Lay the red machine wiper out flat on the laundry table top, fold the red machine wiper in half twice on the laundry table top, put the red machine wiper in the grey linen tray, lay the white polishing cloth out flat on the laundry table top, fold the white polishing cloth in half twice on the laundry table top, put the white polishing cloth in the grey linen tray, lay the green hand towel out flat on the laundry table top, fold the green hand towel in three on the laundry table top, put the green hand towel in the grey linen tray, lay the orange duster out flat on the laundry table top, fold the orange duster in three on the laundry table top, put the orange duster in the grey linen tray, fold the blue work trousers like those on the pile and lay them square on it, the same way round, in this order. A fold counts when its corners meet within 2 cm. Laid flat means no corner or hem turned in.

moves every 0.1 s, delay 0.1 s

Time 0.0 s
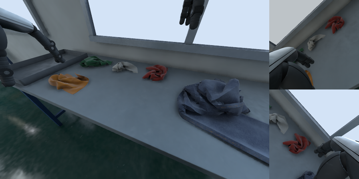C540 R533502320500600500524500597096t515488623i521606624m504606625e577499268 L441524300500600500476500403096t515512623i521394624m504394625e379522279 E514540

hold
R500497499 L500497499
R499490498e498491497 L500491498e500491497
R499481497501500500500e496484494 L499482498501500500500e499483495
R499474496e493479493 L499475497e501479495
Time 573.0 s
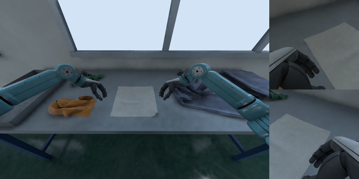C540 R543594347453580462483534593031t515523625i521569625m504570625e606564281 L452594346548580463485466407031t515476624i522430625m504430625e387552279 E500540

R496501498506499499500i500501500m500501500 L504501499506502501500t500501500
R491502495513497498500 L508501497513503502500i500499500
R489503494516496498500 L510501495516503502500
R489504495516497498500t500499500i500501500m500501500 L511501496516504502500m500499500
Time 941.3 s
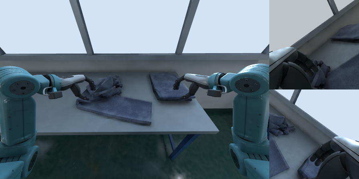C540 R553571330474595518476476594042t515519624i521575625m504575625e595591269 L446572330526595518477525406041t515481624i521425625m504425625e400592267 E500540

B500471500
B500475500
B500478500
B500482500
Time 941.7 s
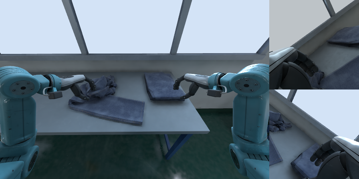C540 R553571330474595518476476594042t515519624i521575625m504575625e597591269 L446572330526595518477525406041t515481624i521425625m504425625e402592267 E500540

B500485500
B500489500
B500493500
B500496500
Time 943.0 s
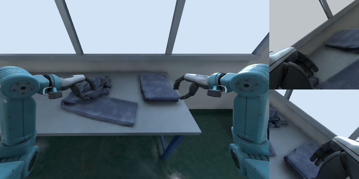C540 R554571330475595518476476594042t515519624i521575625m504575625e600591270 L446572330526595519477525406041t515481624i521425625m504425625e405592268 E500540

B519444500
B519442500
B519444500
B518450500
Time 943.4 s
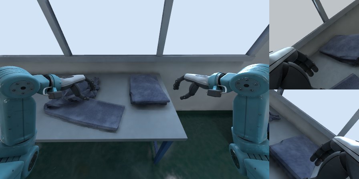C540 R553571330474595518476476594042t515519624i521575625m504575625e597591269 L446572330526595518477525406041t515481624i521425625m504425625e402592267 E500540

B515457500
B511467500
B507479500
hold
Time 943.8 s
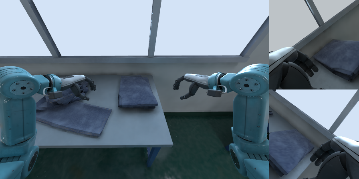C540 R553571330474595517476476594042t515519624i521575625m504575625e597591269 L446572330526595518477525406041t515481624i521425625m504425625e402592267 E500540

hold
hold
hold
hold
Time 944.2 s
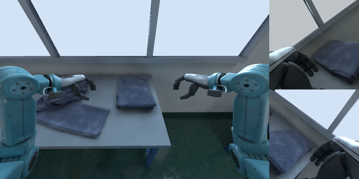C540 R554571330474595518476476594042t515519624i521575625m504575625e597591269 L446572330526595519477525406041t515481624i521425625m504425625e403592267 E500540

hold
hold
R504513517503496500500 L496513517503504500500
R507527535507491500500 L491526535506509501500
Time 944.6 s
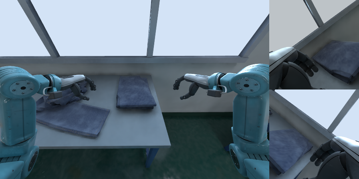C540 R554573333474595519474475593042t515519624i521575625m504575625e597592268 L445573332526594519475526407041t515481624i521425625m504425625e402593266 E500540

R509535544509489500500 L488533544508511501500
R509534545509490500500 L488532544508511501500
R509533545509490500500 L488532543508510500500
R508534546509489500500 L489532544509510500500
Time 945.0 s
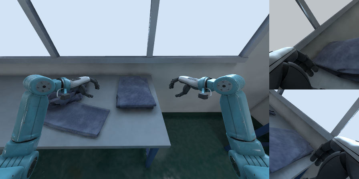C540 R557587352471592525460464584042t515519624i521575625m504575625e595595265 L441587350529593524460535415041t515482624i521425625m504425625e403595264 E500540

R508535546510489500500 L489534545509510501500
R508535546510490500500 L489535545509511501500
R507535545509490500500 L489535545509511501500
R507533543509490500500 L489533544508510501500
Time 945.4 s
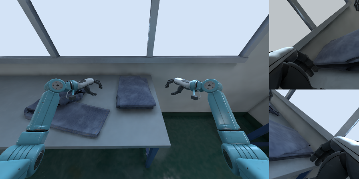C540 R560599368466589531449455573042t515519624i521575625m504575625e592593270 L437599367532590529449543426041t515482624i521425625m504425625e406593269 E500540

R505527535508492500500 L491526536507508501500
R504520526506494499500 L493519527506506501500
R504517522505495499500 L493515522505505501500
R503516520504496500500 L494513520504504501500
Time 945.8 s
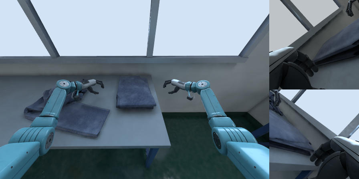C540 R562610382463586535441449562042t515519624i521575625m504575625e586585281 L433610381535587534440549436041t515482624i521425625m504425625e411585281 E500540

R501510513503497500500 L498509513502503500500
hold
R500500500
hold
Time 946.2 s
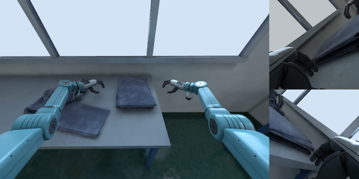C540 R563613387461584537439447558042t515519624i521575625m504575625e583576289 L432612385537586535438550440041t515482624i521425625m504425625e415575289 E500540

hold
hold
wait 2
R499502491 L502500489500499500500
R499503481501500501500 L505499477500498500500
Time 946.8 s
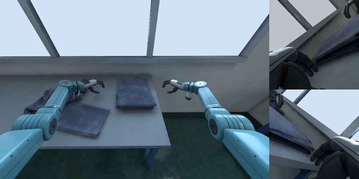C540 R563613385462585537439447558042t515519624i521575625m504575625e583579287 L432612384536587535438550439041t515482624i521425625m504425625e414578286 E500540

R498503475 L508499470500498500500
R498502472501499501500 L509498467501498500500
R497505465501498502500 L511500460500497500500
R497505459 L512500452500497500500
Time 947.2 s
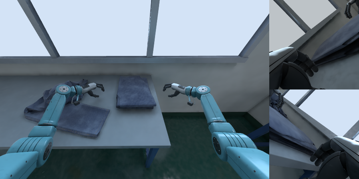C540 R562614375461584538439445557042t515519624i521575625m504575625e586589278 L435612372534587536440550437041t515482624i521425625m504425625e410591274 E500540

R496505456502499502500 L513498450500497499500e493528452
R495504456502498503500 L513497451500497499500e496523454
R495504457502498503500 L513498453500497499500e497518455
R495502465 L510499462500498500500e498512464
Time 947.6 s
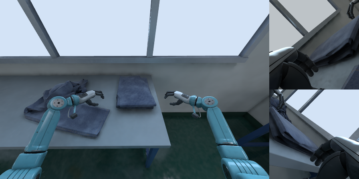C540 R560616357457582539439442555042t515519624i521575625m504575625e590601260 L441611352532587538444550434041t515482624i521425625m504425625e407603254 E500540

R497501481 L505499480
L501500495
hold
hold
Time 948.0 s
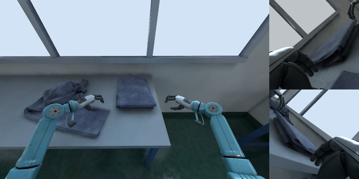C540 R559617350457581539440441554042t515519624i521575625m504575625e591605251 L442611344532587539445550433041t515482624i521425625m504425625e406606244 E500540

hold
hold
R498485498496504498500e503499500 L501488499497497501500
R497470495492507496500e508496500 L503475498493494502500
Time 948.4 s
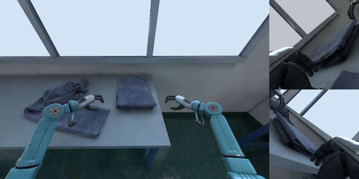C540 R559615350458582538440443556042t515519624i521575625m504575625e591605251 L443609344531587537445549432041t515482624i521425625m504425625e406606245 E500540

R496462493490509495500 L504467497492493502500
R495462492490510495500 L504468498492494502500
R494462493490510495500 L504468498492494502500
R494462493489509495500 L503468498491494502500
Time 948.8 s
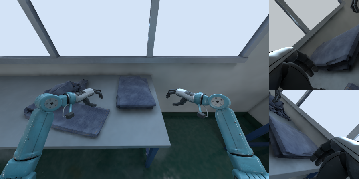C540 R557599346470590531445457571042t515519624i521575625m504575625e596601254 L444596342525592530451538422041t515482624i521425625m504425625e404602254 E500540

R496462496488507497500 L502468499490495501500
R496464498487505500500 L500467501488497499500
R495465498486504501500 L500467502487498498500
R494465498486504501500e496475534 L500467502487498498500
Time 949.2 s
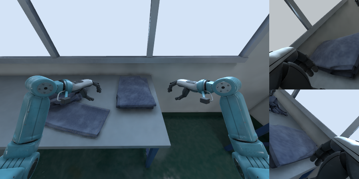C540 R555584344474595516451472583042t515519624i521575625m504575625e598592267 L444582342524596515456525414041t515482624i521425625m504425625e403593267 E500540

R494464498486504500500e493473534 L500468502487498499500
R493464499486504500500e494470533 L500468502488498499500
R493465499486504500500e501463529 L501467502488498498500e493463525
R494468499487504501500e507461523 L501469501488498498500e487460519
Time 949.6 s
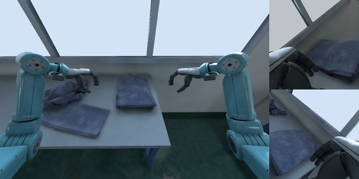C540 R553569343474597498456490589042t515519624i521575625m504575625e596579280 L445569342526597498459509409041t515482624i521425625m504425625e402579279 E500540

R497479500492503500500e506474513 L499480500e490473511
R499492500e502490505 L500493500497500500500
hold
hold
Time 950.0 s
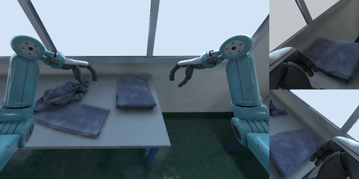C540 R552564343474596492459497591042t515519624i521575625m504575625e598572284 L445564342526596491460503409041t515482624i521425625m504425625e400572282 E500540

hold
B500502500
L500500500 B500508500
B500515500
B500523500
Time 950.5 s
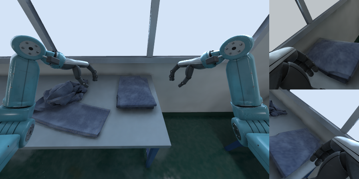C540 R552564343474596492459496591042t515519624i521575625m504575625e596572284 L445564342526596492460503409041t515482624i521425625m504425625e399572282 E500540

B500531500
B499538500
B499544500
B500549500
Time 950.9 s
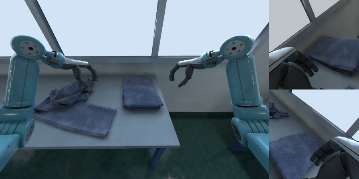C540 R552564343474596492459496591042t515519624i521575625m504575625e598572284 L445564342526596492460503409041t515482624i521425625m504425625e400572282 E500540

B500555500
B500560500
B499563501
B499566501
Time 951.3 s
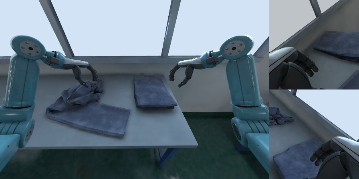C540 R552564343474596492459496591042t515519624i521575625m504575625e594572284 L445564342526596492460503409041t515482624i521425625m504425625e396572282 E500540

B499568500
B500570500
B500570500
B500569500
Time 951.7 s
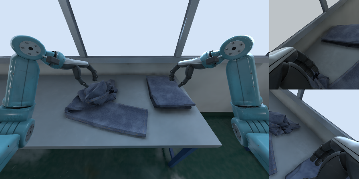C540 R552564343474596492459496591042t515519624i521575625m504575625e598572284 L445564342526596492460503409041t515482624i521425625m504425625e400572282 E500540

B499568500
B499566500
B499563500
B500559501
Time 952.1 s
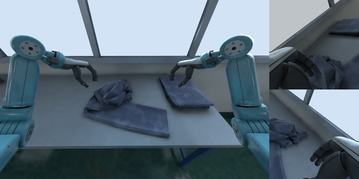C540 R552564343474596492459497591042t515519624i521575625m504575625e598572284 L445564342526596492460503409041t515482624i521425625m504425625e400572282 E500540

B500554501
B500548500
B500542500
B500536500
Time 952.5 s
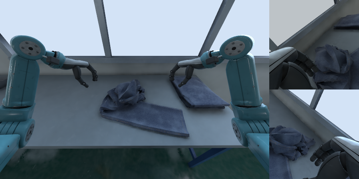C540 R552564343474596492459497591042t515519624i521575625m504575625e598572284 L445564342527596492460503409041t515482624i521425625m504425625e400572282 E500540

B499529500
B499522500
B500514500
B500506500
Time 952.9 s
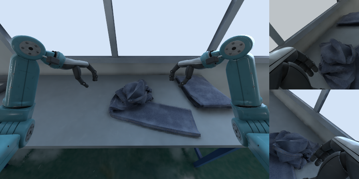C540 R552564343474596492459497591042t515519624i521575625m504575625e598572284 L445564342527596492460503409041t515482624i521425625m504425625e400572282 E500540

hold
hold
hold
hold
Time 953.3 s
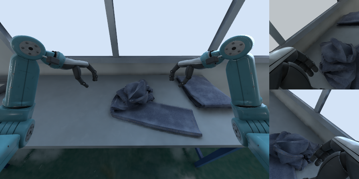C540 R552564343474596492459496591042t515519624i521575625m504575625e598572284 L445564342526596492460503409041t515482624i521425625m504425625e400572282 E500540

hold
hold
B503499500
B512494500
B526487500
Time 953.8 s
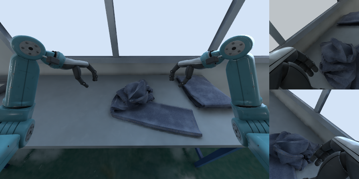C540 R552563343474596492459496591042t515519624i521575625m504575625e598572284 L445564342526596492460503409041t515482624i521425625m504425625e400572283 E500540

B537481499
B542478499
B538481499
B526487500
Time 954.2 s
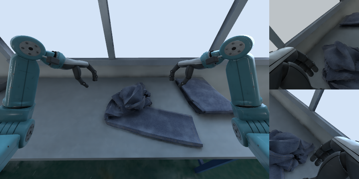C540 R552564343474596492459497591042t515519624i521575625m504575625e599572285 L445564342526596491460503409041t515482624i521425625m504425625e401572284 E500540

B511495500
hold
hold
hold
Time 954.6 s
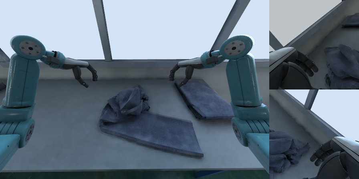C540 R552564343474596492459497591042t515519624i521575625m504575625e598572284 L445564342526596491460503409041t515482624i521425625m504425625e400572282 E500540

hold
hold
hold
R502514513504497501500
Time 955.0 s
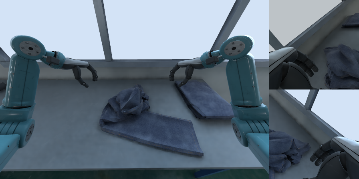C540 R552564343474596492459497591042t515519624i521575625m504575625e598572284 L445564342526596492460503409041t515482624i521425625m504425625e400572282 E500540

R505528525508493501500
R506536529510492501500
R507535528511492502500
R507535529511492502500
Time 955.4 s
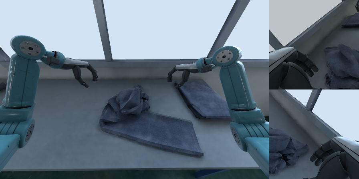C540 R553573351473596498452488587042t515519624i521575625m504575625e597577281 L445564342526596492460503409041t515482624i521425625m504425625e400572282 E500540

R507535530511492502500
R507535530511492501500
R507535529511492501500
R506535529511492502500
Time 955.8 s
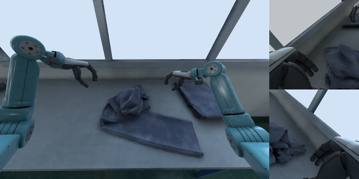C540 R557589365470595511441473576042t515519624i521575625m504575625e594582280 L445564342526596492460503409041t515482624i521425625m504425625e400572282 E500540

R505533527511493502500
R503521517507495500500
R501508506
R500500500
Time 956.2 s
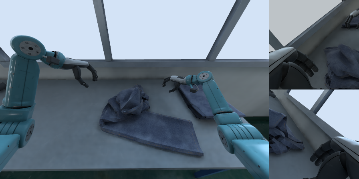C540 R558600375466592519435463566042t515519624i521575625m504575625e590581283 L445564342526596492460503409041t515482624i521425625m504425625e400572282 E500540

hold
hold
hold
R495500497501494500500
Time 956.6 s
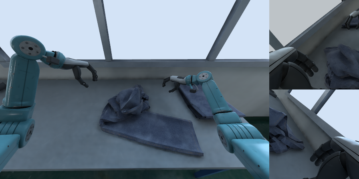C540 R558600375467592519435463567042t515519624i521575625m504575625e590581283 L445564342526596492460503409041t515482624i521425625m504425625e400572282 E500540

R489500494501488500500
R485501493501485500500
R484501493501485499500
R485500493501485499500
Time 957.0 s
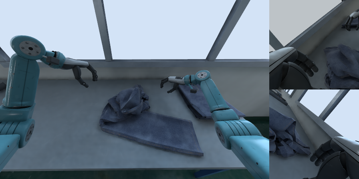C540 R553601372464592515425462554042t515519624i521575625m504575625e588580285 L445564342526596492460503409041t515482624i521425625m504425625e400572282 E500540

R486500493501485500500
R486501493500485500500
R486500493500486499500
R492499496501491499500
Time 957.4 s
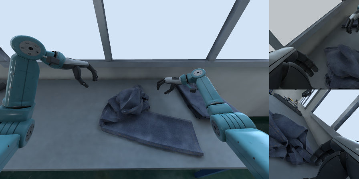C540 R547601369462592508415462536042t515519624i521575625m504575625e584575289 L445564342526596492460503409041t515482624i521425625m504425625e400572282 E500540

R497500498
hold
R500500500499500500500
hold
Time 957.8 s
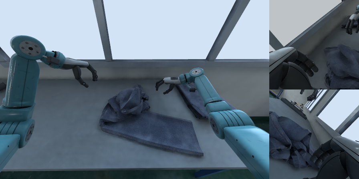C540 R546601368463593507413463531042t515519624i521575625m504575625e582573291 L445564342526596492460503409041t515482624i521425625m504425625e400572282 E500540

hold
hold
R488488499498503499500t500498500i500501500m500502500
R475475498495507498500t500497500i500503500m500503500
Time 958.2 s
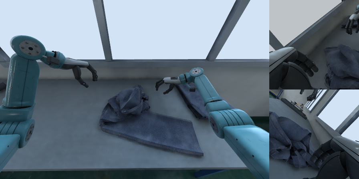C540 R545600368463593506413463532042t515518624i521575625m504575625e582573291 L445564342526596492460503409041t515482624i521425625m504425625e400572282 E500540

R469470498494508498500t500497500
R469471500494508498500t500497500i500503500m500502500
R469471500494508498500t500497500i500503500m500503500
R468473499494508498500
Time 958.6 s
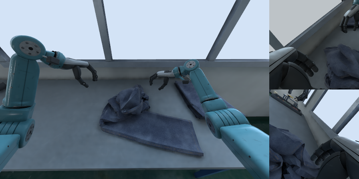C540 R533588367467594502416469545049t515515624i521579625m504579625e580573292 L445564342526596492460503409041t515482624i521425625m504425625e400572282 E500540

R469485498495507499500t500498500i500502500
R470499498495506499500t500498500i500502500m500502500
R469506497496505500500
R469507498496506500500t500498500i500502500m500502500
